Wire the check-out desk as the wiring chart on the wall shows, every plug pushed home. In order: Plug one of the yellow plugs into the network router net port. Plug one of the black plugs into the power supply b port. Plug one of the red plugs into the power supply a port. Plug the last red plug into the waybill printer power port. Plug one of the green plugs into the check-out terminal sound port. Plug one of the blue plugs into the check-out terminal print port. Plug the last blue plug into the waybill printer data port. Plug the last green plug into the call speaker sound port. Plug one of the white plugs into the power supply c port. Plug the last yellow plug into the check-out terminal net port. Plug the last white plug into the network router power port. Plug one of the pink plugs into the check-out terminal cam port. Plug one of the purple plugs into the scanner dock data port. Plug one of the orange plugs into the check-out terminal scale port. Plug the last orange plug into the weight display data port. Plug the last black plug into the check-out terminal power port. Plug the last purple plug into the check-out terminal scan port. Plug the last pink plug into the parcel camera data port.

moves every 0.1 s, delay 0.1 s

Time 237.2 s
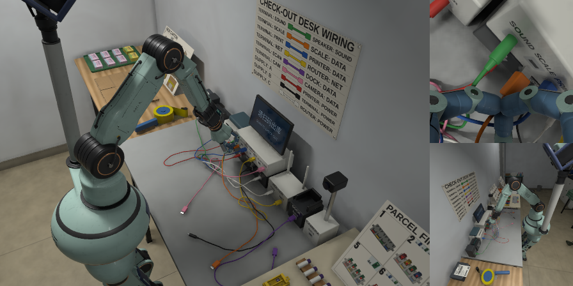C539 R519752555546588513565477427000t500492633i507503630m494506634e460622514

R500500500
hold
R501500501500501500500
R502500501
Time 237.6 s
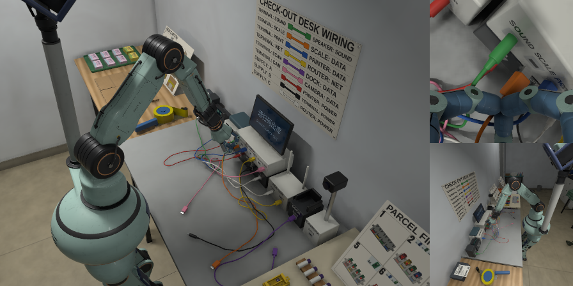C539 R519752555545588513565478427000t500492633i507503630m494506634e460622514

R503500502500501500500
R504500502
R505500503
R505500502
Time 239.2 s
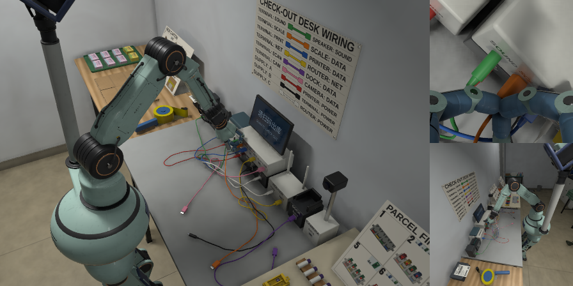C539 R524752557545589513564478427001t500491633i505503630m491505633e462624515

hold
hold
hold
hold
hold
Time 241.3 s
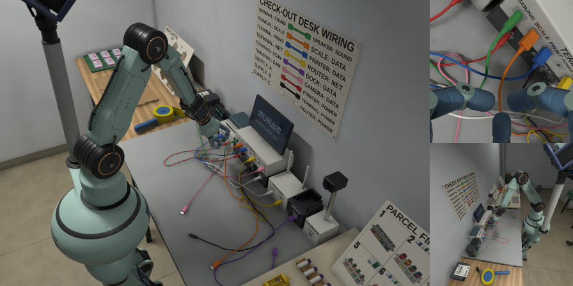C539 R506739548545588513564478427014t500485633i513507633m487508632e448609506

hold
hold
R500502490498496501500t500495500i504503500m496502500
R501503479495491501500
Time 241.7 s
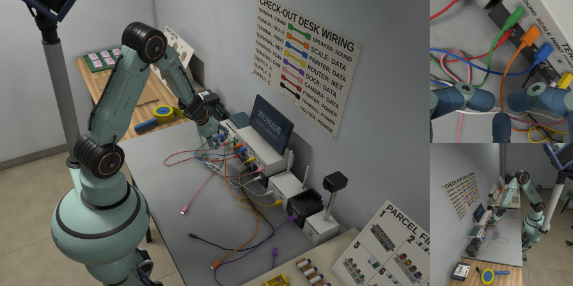C539 R506739548545588513564478426014t500485633i513507633m487508632e448609506

R503504472494488501500
R503505470493486502500t500499500
R502505470492484502500i501500500
R502504472493483502500
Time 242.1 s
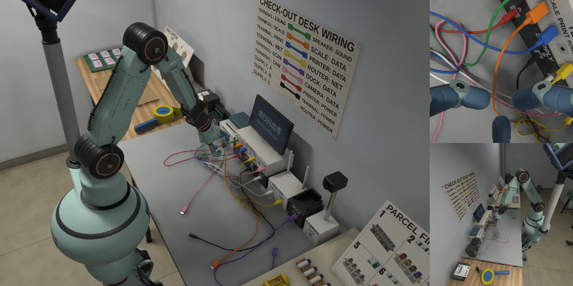C539 R506741537541590513576474441023t500480633i517510633m483510632e450608500

R501504473493482502500
R502504474493482501500
R502504476494482501500
R502503477495482502500
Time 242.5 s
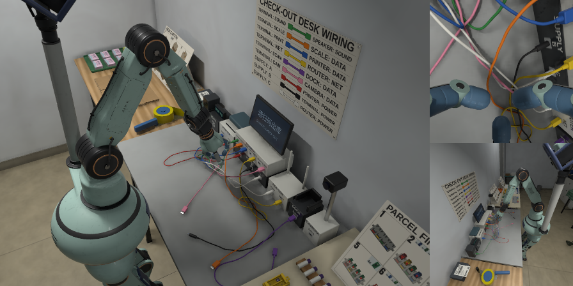C539 R507742525536592513589470466024t500480633i517510633m483510632e452606494

R502502478495483501500
R501503478495483501500
R501503479495482501500
R501502479495482501500
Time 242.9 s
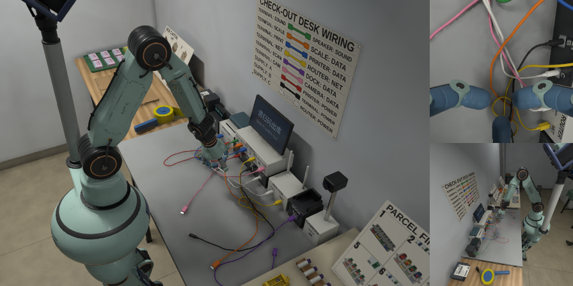C539 R508743515530594515595471494024t500480633i517510633m483510632e455606489

R501502480496482501500
R501502480496482501500
R502502481496482501500
R502502481496482501500
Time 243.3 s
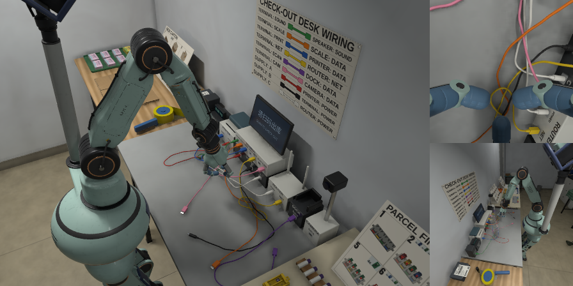C539 R508744506524596516593473523024t500480633i517510633m483510632e457606484

R501502482496482501500
R501502482496482501500
R502501483496482501500
R502501483496481501500
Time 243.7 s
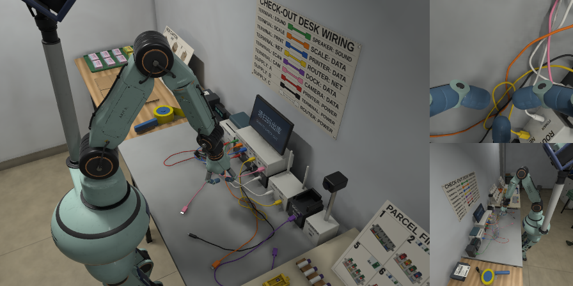C539 R509745498518597517583476550024t500480633i517510633m483510632e459606480

R501501483497482501500
R501501483497482501500
R502501483496482501500
R501502484496482501500
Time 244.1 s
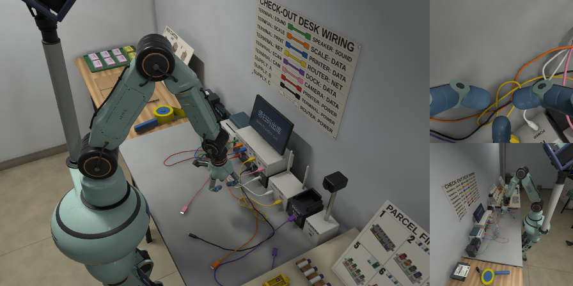C539 R509745490512598516566480572024t500480633i517510633m483510632e460607476

R501502484497482502500
R502501484497482502500
R502501484497481502500
R502501485497482502500
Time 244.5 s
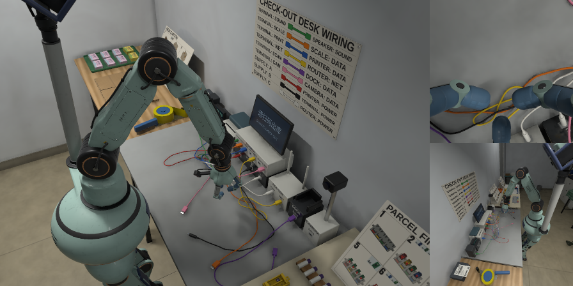C539 R510746483505599514543485589024t500480633i517510633m483510632e463608473

R501502485496482502500
R501502484496482502500
R502501485497482502500
R502502485497482502500
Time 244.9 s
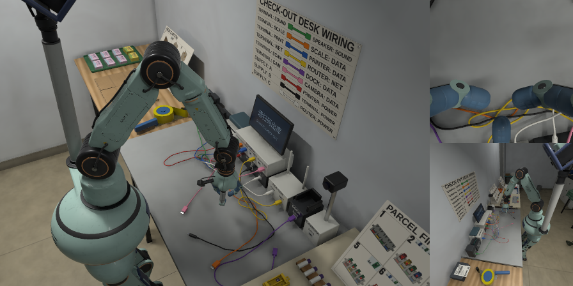C539 R510746476499600509517491598024t500480633i517510633m483510632e465609470

R502502484497482503500
R501502484497482504500
R502502485497482504500
R502503485497482504500
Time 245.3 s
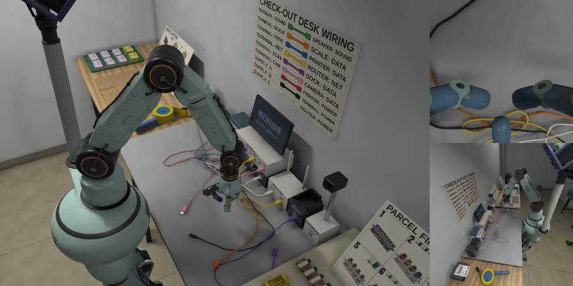C539 R511747469493600504490495599024t500480633i517510633m483510632e467611468

R502504484497482504500
R501504484497482504500
R502504484497482504500
R502504484497482505500
